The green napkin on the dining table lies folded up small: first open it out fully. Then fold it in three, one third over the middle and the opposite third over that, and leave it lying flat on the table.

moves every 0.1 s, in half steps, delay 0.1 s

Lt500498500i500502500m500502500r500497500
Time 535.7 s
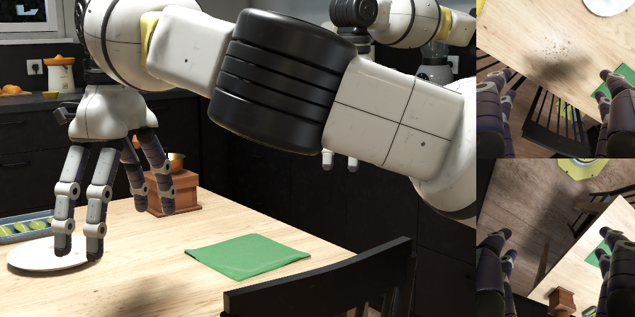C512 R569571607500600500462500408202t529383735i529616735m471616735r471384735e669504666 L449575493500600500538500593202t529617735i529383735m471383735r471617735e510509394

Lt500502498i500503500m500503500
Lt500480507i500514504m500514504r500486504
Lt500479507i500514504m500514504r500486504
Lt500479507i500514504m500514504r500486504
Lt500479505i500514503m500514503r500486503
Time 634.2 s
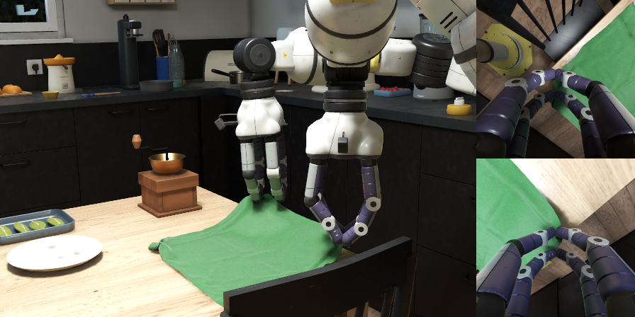C512 R518596607509600498522500598000t529489736i529513735m471511736r471491736e625519636 L551596533498599490402500522000t529508736i529489737m471488735r471508734e544462435

hold
hold
hold
hold
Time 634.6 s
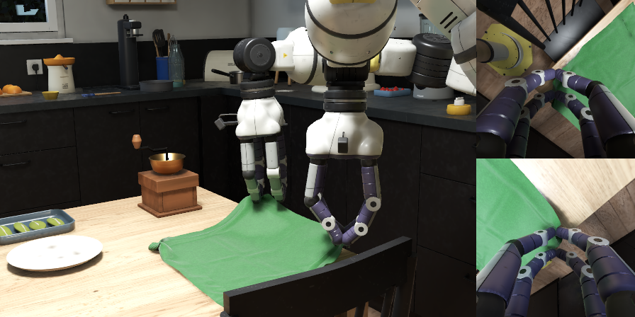C512 R518596607509600498522500598000t529489736i529513735m471511736r471491736e625519636 L551596533498599490402500522000t529508736i529489737m471488735r471508734e544462435

hold
hold
hold
hold
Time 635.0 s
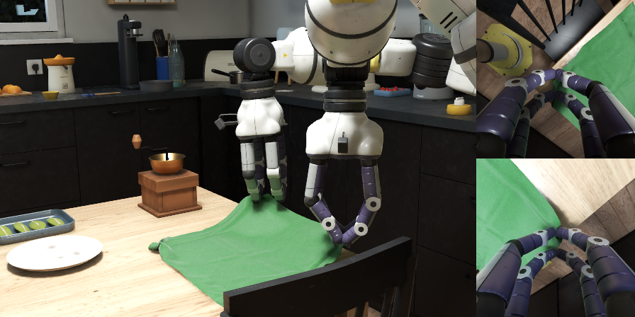C512 R518596607509600498522500598000t529489736i529513735m471511736r471491736e625519636 L551596533498599490402500522000t529508736i529489737m471488735r471508734e544462435

hold
hold
R500456500 L500456500
R500414500500502500500 L497414499
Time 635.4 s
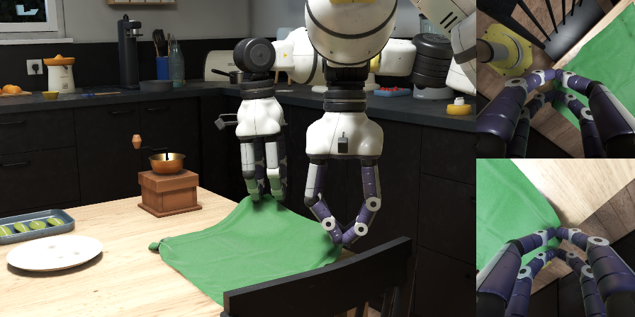C512 R518595607509600498522500598000t529489736i529513735m471511736r471491736e625519636 L551595533498599489402500522000t529508736i529489737m471488735r471508734e544462435

R502390499500504500500t500516493i500479491m500478490r500523489 L491392496500504500500
R499402498500508500500t500515493i500481491m500480491r500521490 L481404493498508501500e518478472
R493412504497512499500t500517492i500477490m500477489r500524488 L464408491495512503500
R497410502496516500500t500519491i500474488m500474487r500527486 L459410487495516503500
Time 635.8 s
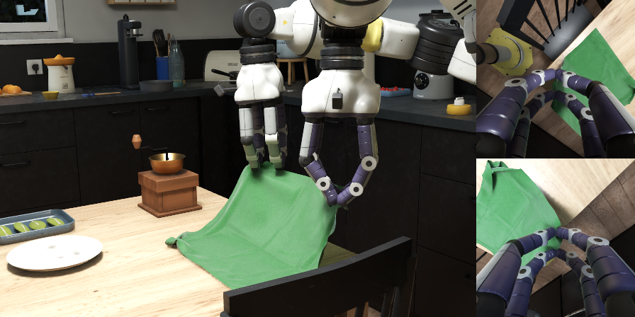C512 R517571607508600496528502596000t529489736i529513735m471511736r471491736e625509630 L546570531496599490404499527000t529508736i529489737m471488735r471508734e548456426

R497410502496520500500t500522489i500471486m500470485r500530484 L458428488495516503500
R496418500496524500500t500524488i500468484m500468483r500533482e496462467 L459450490495514503500
R495428503497526502500t500526487i500465482m500465481r500536480 L463460492495512503500
R495434503497526502500 L463458492496514505500
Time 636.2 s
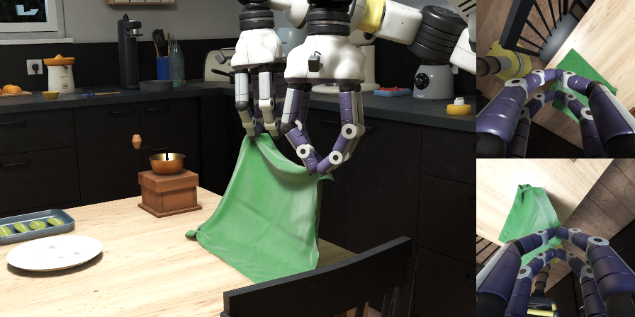C512 R516554608506599491542506591000t529489736i529513735m471510735r471491736e625503625 L538558529494599489407498537000t529508736i529489737m471488735r471508734e547456423

R492438502495528503500 L447448490495520508500
R492444502495530503500 L431442490495524508500e502496496
R494448506495532503500 L420438495495526508500
R493450504493532504500 L415442498495530510500
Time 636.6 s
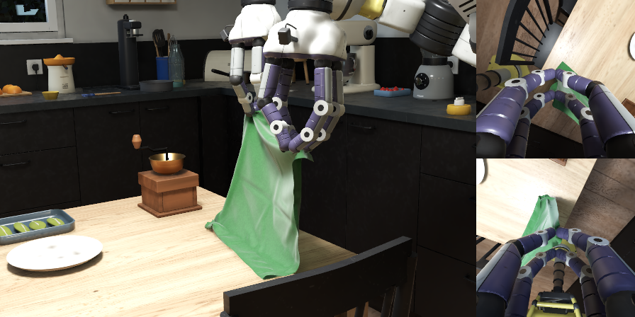C512 R515541608501599486561510579000t529489736i529513735m471510735r471491736e625498621 L525546527488599488414496551000t529508736i529489737m471488735r471508734e547456420

R491458505494530506500 L407448500496532512500
R491464505496532505500 L403450505496532512500
R491464505496534505500 L407454512496532512500e494508513
R491466505495534508500 L412462516497530514500e497506514
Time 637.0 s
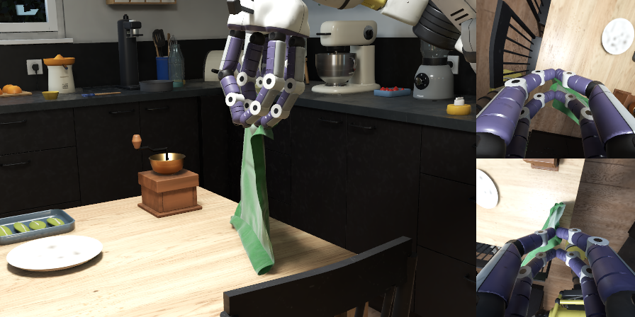C512 R513531609494598483578515561000t529489736i529513735m471510735r471491736e627494620 L505534528480597489429493570000t529508736i529489737m471488735r471508734e544459421

R492470507495532508500 L424470518498526513500e496506512
R492476507495530508500 L440480517500520512500e495506508
R490480503495532510500 L447482516500520512500e495506508
R491482505495534510500 L446482519502520511500e495506508
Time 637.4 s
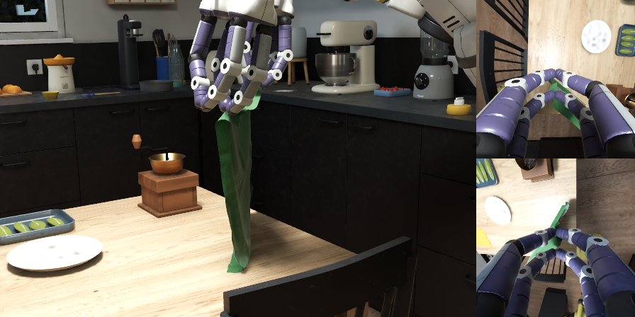C512 R510525610485597483590521539000t529489736i529513735m471510735r471491736e631490623 L489528531473596492444491582000t529508736i529489737m471488735r471508734e542461424

R492486507496534509500 L435480528502524511500
R490492506496534509500 L417478536500530512500
R490498506496532509500 L412482544503534512500
R491498508498532508500 L410484552504536514500
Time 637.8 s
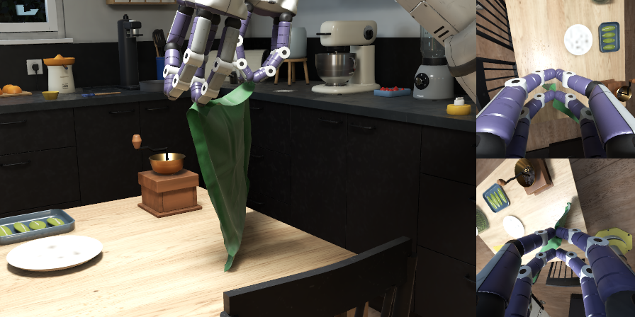C512 R508523611474596486595527514000t529489736i529513735m471510735r471491736e637488629 L473523538467594499462488592000t529508736i529489737m471488735r471508734e539465428

R491498505498530508500 L412488556504534514500e484524531
R490500506499528510500 L415490561504534514500e486526534
R492502510500524507500 L420496565507534515500e485528533
R494500506500520507500 L424500567507534515500
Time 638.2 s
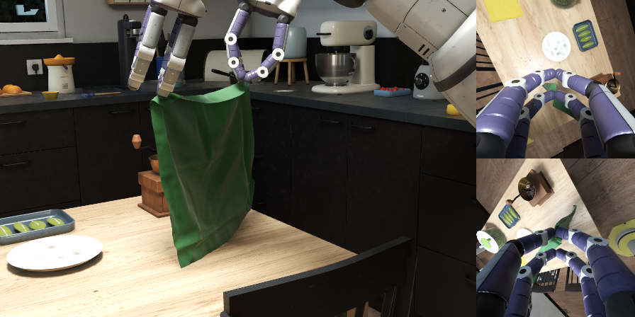C512 R505523613467594492594533492000t529489736i529513735m471510735r471491736e643485633 L455521551463592510488485598000t529508736i529489737m471488735r471508734e535472438

R495498503500518507500 L428500570507534515500
R496500505499516505500e514486503 L438498571508532514500
R496502505499514503500 L448498564508528514500
R497500502499510503500 L454500556507522512500
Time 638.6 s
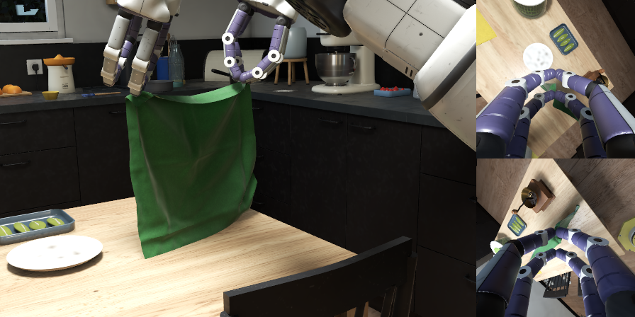C512 R504523614462593497591536479000t529489736i529513735m471510735r471491736e646483634 L440520566462590522514482597000t529508736i529489737m471488735r471508734e532481450

R500500500501506502500 L464500552506520510500
Rt501524489i500469485m500468484r500533483 L469498549506518510500
Rt501518492i500476490m500475489r500525488 L476500538505512509500
R500498500t501514494i500483493m500482492r500519492 L481500530504510507500
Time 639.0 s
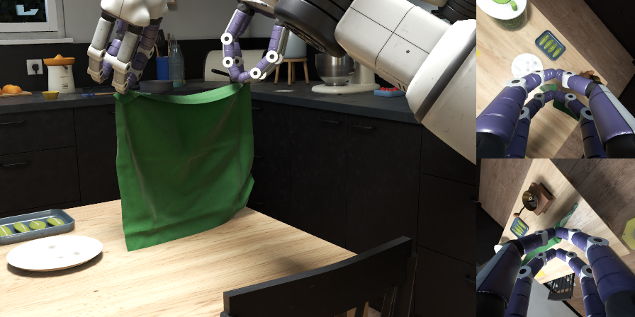C512 R504523615462592499590537475000t529489736i529513735m471510735r471491736e647482634 L433520576462587531529480594000t529508736i529489737m471488735r471508734e532488461

L488500519
hold
hold
hold
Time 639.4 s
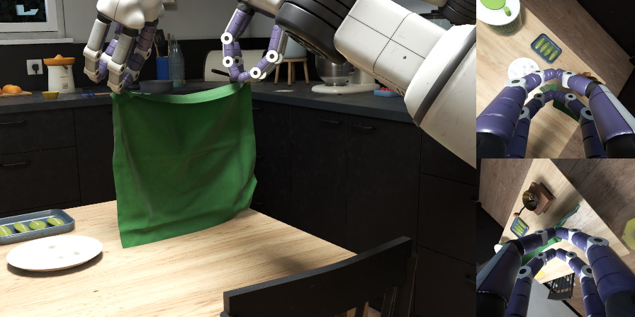C512 R504523615462592499590537476000t529489736i529513735m471511736r471491736e647482634 L431520579461586533532479592000t529508736i529489737m471488735r471508734e533491466

hold
hold
hold
hold
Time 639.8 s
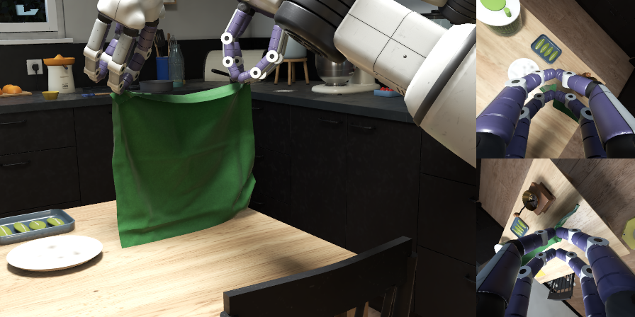C512 R504523615462592499590537476000t529489736i529513735m471511736r471491736e647482634 L431520579461586533532479592000t529508736i529489737m471488735r471508734e532490465

hold
hold
hold
hold
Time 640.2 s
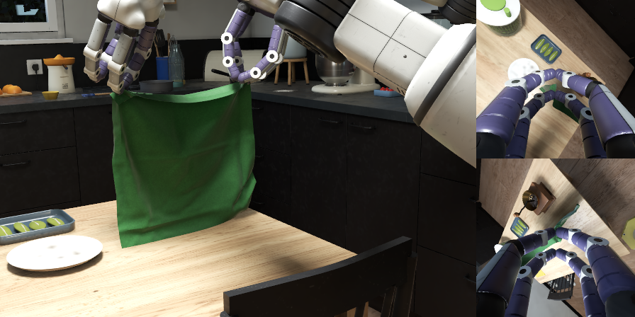C512 R504523615462592499590537476000t529489736i529513735m471511736r471491736e647482634 L431520579461586533532479592000t529508736i529489737m471488735r471508734e532490464

hold
hold
hold
hold
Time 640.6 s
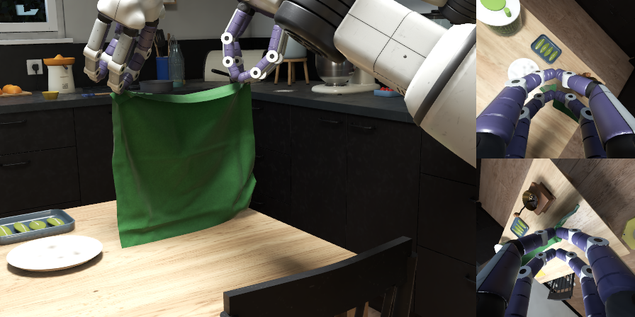C512 R504523615462592499590537476000t529489736i529513735m471511736r471491736e647482634 L431520579461586533532479592000t529508736i529489737m471488735r471508734e532490464

hold
hold
hold
hold
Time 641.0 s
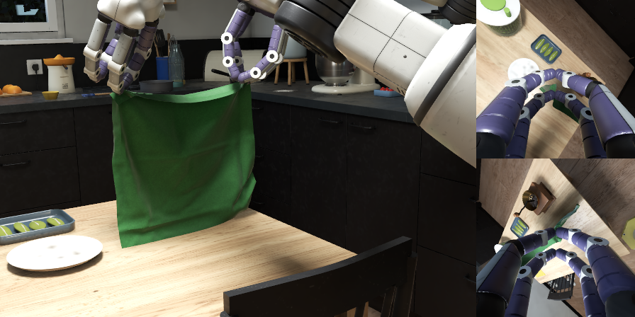C512 R504523615462592499590537476000t529489736i529513735m471511736r471491736e647482634 L431520579461586533532479592000t529508736i529489737m471488735r471508734e532490464

hold
hold
hold
hold
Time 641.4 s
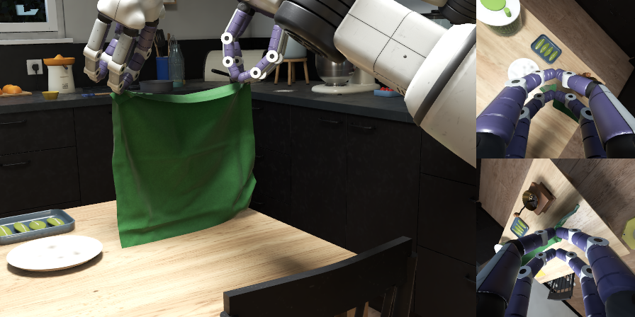C512 R504523615462592499590537476000t529489736i529513735m471511736r471491736e647482634 L431520579461586533532479592000t529508736i529489737m471488735r471508734e532490464

hold
hold
hold
hold
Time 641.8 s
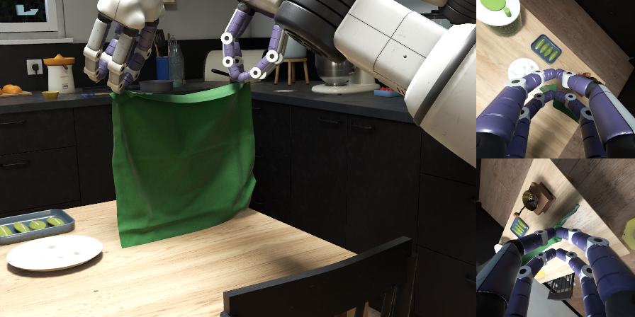C512 R504523615462592499590537476000t529489736i529513735m471511736r471491736e647482634 L431520579461586533532479592000t529508736i529489737m471488735r471508734e532490464

hold
hold
hold
hold
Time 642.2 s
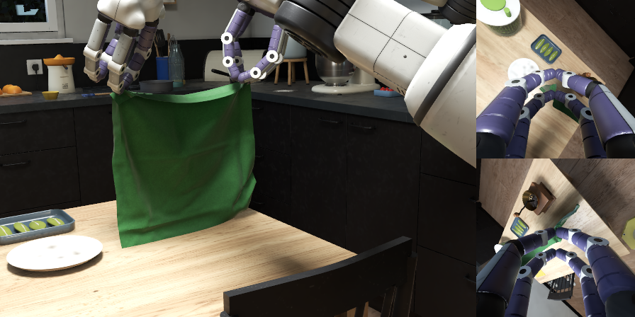C512 R504523615462592499590537476000t529489736i529513735m471511736r471491736e647482634 L431520579461586533532479592000t529508736i529489737m471488735r471508734e532490464

hold
hold
hold
hold
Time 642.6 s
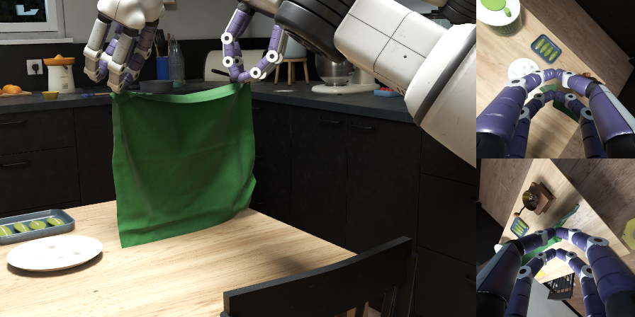C512 R504523615462592499590537476000t529489736i529513735m471511736r471491736e647482634 L431520579461586533532479592000t529508736i529489737m471488735r471508734e532490464

hold
hold
hold
hold
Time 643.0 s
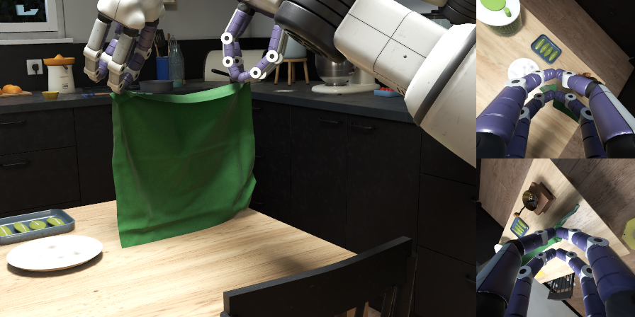C512 R504523615462592499590537476000t529489736i529513735m471511736r471491736e647482634 L431520579461586533532479592000t529508736i529489737m471488735r471508734e532490464

hold
hold
hold
hold
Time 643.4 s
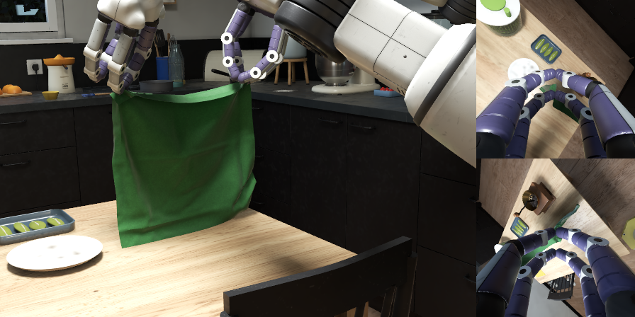C512 R504523615462592499590537476000t529489736i529513735m471511736r471491736e647482634 L431520579461586533532479592000t529508736i529489737m471488735r471508734e532490464

hold
hold
hold
hold
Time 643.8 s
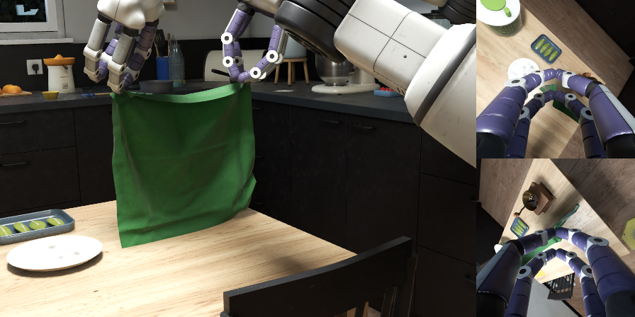C512 R504523615462592499590537476000t529489736i529513735m471511736r471491736e647482634 L431520579461586533532479592000t529508736i529489737m471488735r471508734e532490464

hold
hold
hold
hold
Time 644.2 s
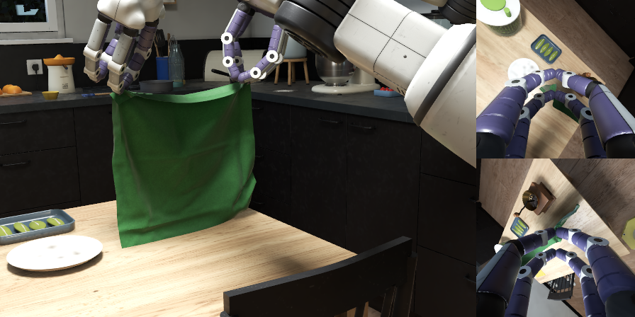C512 R504523615462592499590537476000t529489736i529513735m471511736r471491736e647482634 L431520579461586533532479592000t529508736i529489737m471488735r471508734e532490464

hold
hold
hold
hold
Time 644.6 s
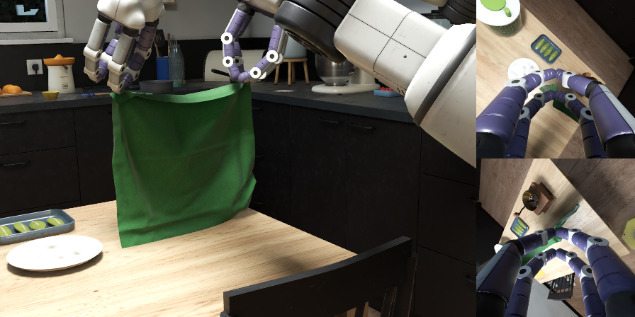C512 R504523615462592499590537476000t529489736i529513735m471511736r471491736e647482634 L431520579461586533532479592000t529508736i529489737m471488735r471508734e532490464

hold
hold
hold
R499490505499500503500 L499488505505502504500
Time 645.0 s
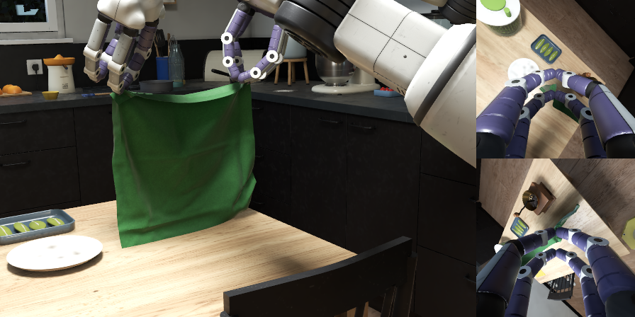C512 R504523615462592499590537476000t529489736i529513735m471511736r471491736e647482634 L431520579461586533532479592000t529508736i529489737m471488735r471508734e532490464

R495478510500500504500 L498476508510504508500
R496468512500500504500t500515493i500481492m500480491r500521490 L497468507512506512500
R495468510502500503500t500514494i500482493m500481492r500519491 L497466507512506512500
R495482508 L499480505509504506500
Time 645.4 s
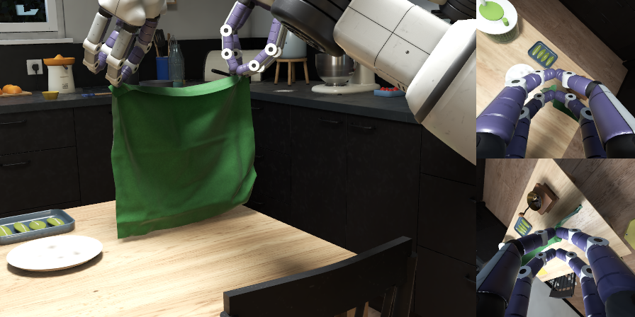C512 R503517617459591499589539476000t529489736i529513735m471511736r471491736e647481634 L430515581456581539536476590000t529508736i529489737m471488735r471508734e531488458

Rt501515493i500481492m500480491r500521490 L502494503504502502500
R500502500t501514494i500482493m500481492r500519492
hold
Rr500519491
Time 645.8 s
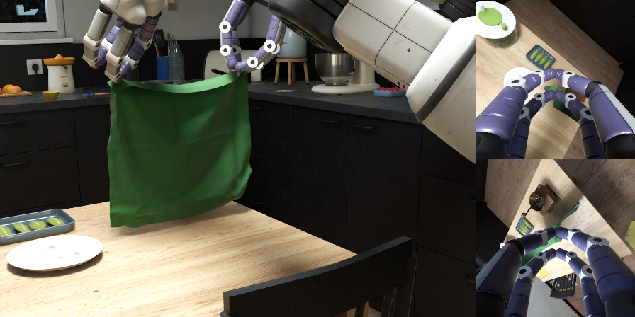C512 R502516617459591500589540476000t529489736i529513735m471511736r471491736e647480633 L430514582455579541537475589000t529508736i529489737m471488735r471508734e530486454

hold
hold
hold
hold
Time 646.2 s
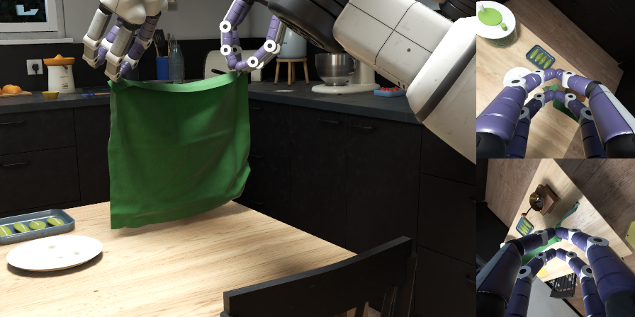C512 R502516617459591500588540476000t529489736i529513735m471511736r471491736e647480633 L430514582455579542538474589000t529508736i529489737m471488735r471508734e530486454

hold
hold
hold
hold
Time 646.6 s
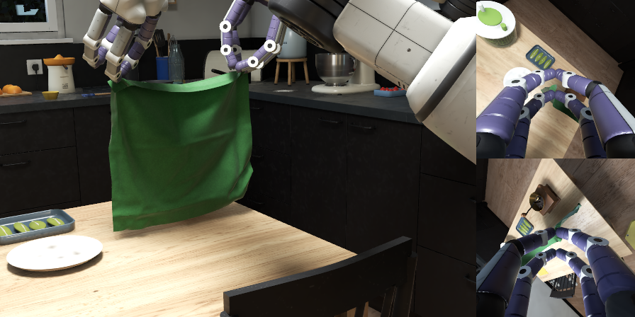C512 R502516617459591500588540476000t529489736i529513735m471511736r471491736e647480633 L430513582455579542538474589000t529508736i529489737m471488735r471508734e530486454

hold
hold
hold
hold
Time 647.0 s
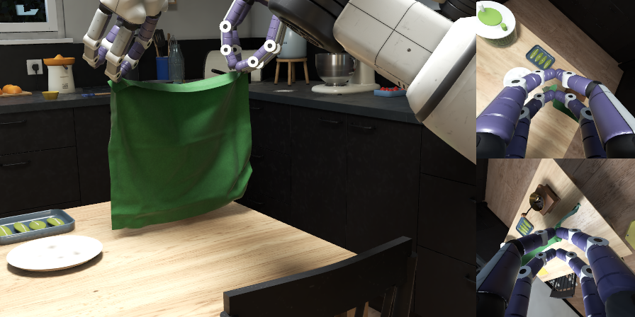C512 R502516617459591500588540476000t529489736i529513735m471511736r471491736e647480633 L430513582455579542538474589000t529508736i529489737m471488735r471508734e530486454

hold
hold
hold
hold
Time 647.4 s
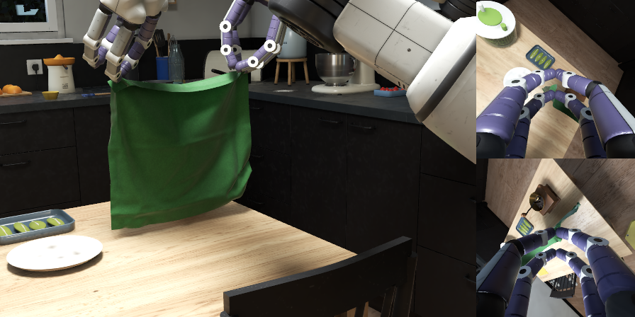C512 R502516617459591500588540476000t529489736i529513735m471511736r471491736e647480633 L430513582455579542538474589000t529508736i529489737m471488735r471508734e530486454

hold
hold
hold
hold
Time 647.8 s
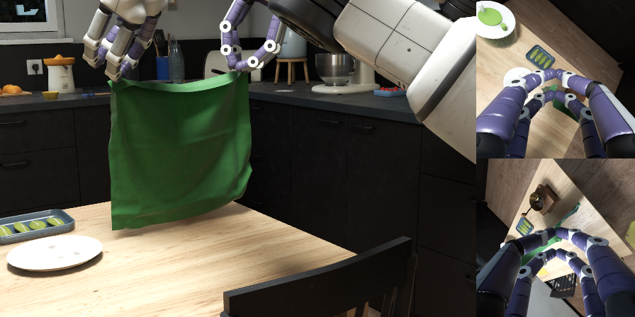C512 R502516617459591500588540476000t529489736i529513735m471511736r471491736e647480633 L430513582455579542538474589000t529508736i529489737m471488735r471508734e530486454

hold
hold
R504512488498510497500 L505514485500488493500
R511526475497518495500 L512528469502474485500
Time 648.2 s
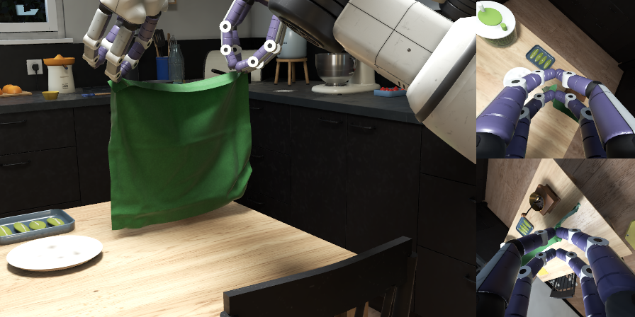C512 R503516617459591500588540475000t529489736i529513735m471511736r471491736e647480633 L430514581455579541536474589000t529508736i529489737m471488735r471508734e530486454

R513534464496522493500t500515493i500481491m500480490r500521490 L517536459503470482500
R517536462495522491500t500517492i500477490m500476489r500524488 L520540455503470482500
R518540461495520491500t500520491i500474488m500473487r500527487 L521546454505470481500
R520546460495520491500t501522489i500471486m500470485r500530484 L524552451505470478500e492490456
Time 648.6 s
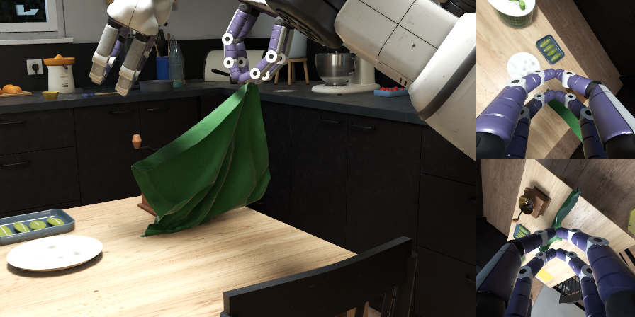C512 R506524609464593503585535459000t529489736i529513735m471511736r471491736e647479632 L434522572456583534511468594000t529508736i529489737m471489735r471508734e528484447

R521550457494520490500t501524488i500468484m500467483r500533482 L526554447505470478500t500501499i500501498m500501499r500502500e492490451
R522548456492520491500t501526487i500465482m500465481r500536480 L528550446506470480500t500502498i500500498m500500499
R523552453492520491500 L529558443507470481500m500500499r500503500
R526558454492518491500 L529562440507472481500t500498498i500505497m500505498r500497498
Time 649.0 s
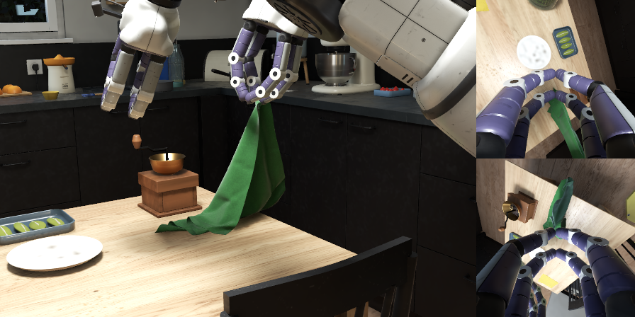C512 R511535600469595505578528444000t529489736i529513735m471510736r471491736e647478631 L440534561460587529484462591000t529511735i529488736m471487735r471511735e526482434

R527560448494510490500 L532562441501482483500t500497499r500495498
R534566444495504491500e498504501 L533566443492490484500
R534566444495500491500e497504502 L532566445488496484500t500497499
R535564446494498490500 L532566445488498484500
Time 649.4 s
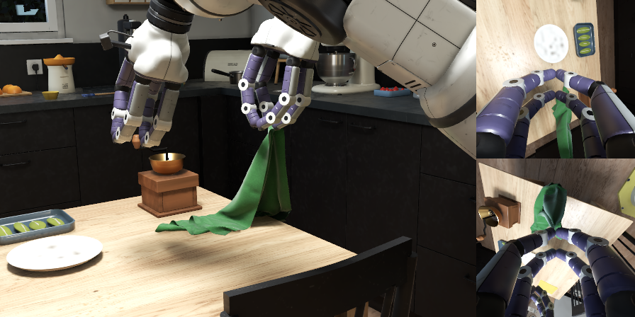C512 R518549589474597504575523438000t529489736i529513735m471510735r471491736e647479632 L447549548464590524469464588000t529511734i529489735m471488735r471510734e523482420

R533566443494496490500 L533566443487500487500
R533566443495498491500 L533566443487500487500r500496498e493510474
R536566443495498491500 L533566443486498485500m500504498
R535564442494498490500 L533564443486498485500
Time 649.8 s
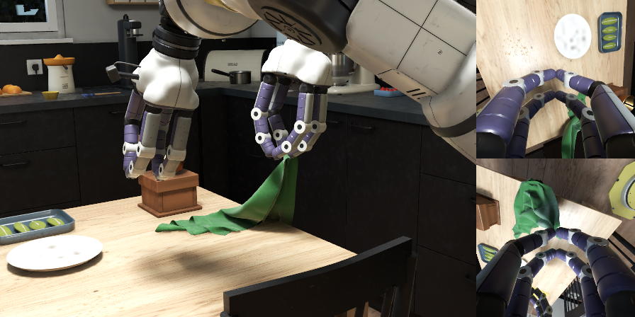C512 R525564576479598501577517438000t529489736i529513735m471510735r471491736e646481632 L455563535472594517465473590000t529511734i529489735m471488735r471510734e521484411

R535564442494498490500 L532566441487498487500t500498499r500497499
R533564443495498491500 L531566444487500487500
R536564441495494491500e482514494 L535564442488506488500
R538564439495488491500 L533564443488514488500
